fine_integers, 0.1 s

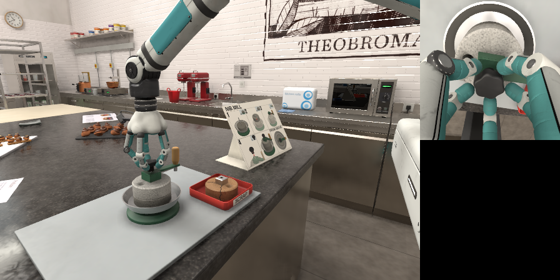R 717 -3 166, 0 0 -100, -76 -65 0, 40, tips 0 -29 146, 26 -9 146, 17 22 147, -16 22 146, -27 -9 146. Camera 229 457 411, 51 -82 -27, -85 -53 -1
71676,-327,16555,28454,-13199,1,4037,0,-2907,14629,2620,-926,14642,1658,2225,14659,-1627,2246,14643,-2690,-885,14628

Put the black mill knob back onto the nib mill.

71743,-299,16594,28471,-13168,19,4414,0,-3011,14654,2844,-964,14634,1781,2408,14691,-1791,2461,14650,-2964,-978,14591
